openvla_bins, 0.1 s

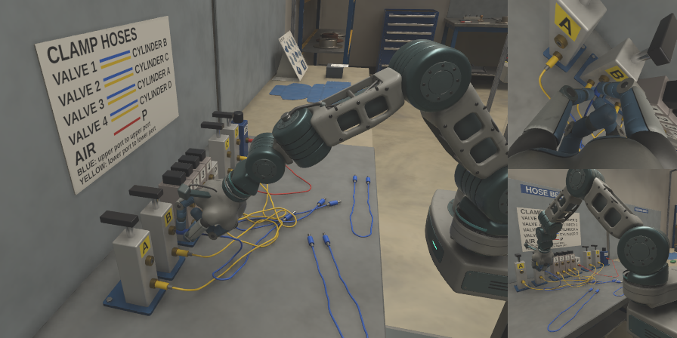R -133 135 795, -60 59 54, 31 -45 84, 2, tips 0 -8 158, 24 0 158, 0 13 158, 23 0 99. Base. Camera 606, -1 -89 -46

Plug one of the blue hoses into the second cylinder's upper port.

126 128 129 128 128 128 0 128 128 128 128 128 128 128 128 128 128 128 128 128 128 128
